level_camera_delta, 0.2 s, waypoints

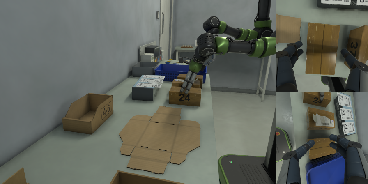R 370 210 1233, -55 79 -28, -83 -48 28, 39, tips 0 -29 145, 12 28 146, -12 28 146. L 232 292 995, -33 94 10, 28 -1 96, 103, tips 0 61 146, 12 -59 147, -12 -59 147. Base. Camera 374, 0 30 95, 100 1 0

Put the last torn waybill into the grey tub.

R500500500500500500499t500500500i500500500m500500500 L501461500500500500523t500514500i500486500m500486500 B500500500
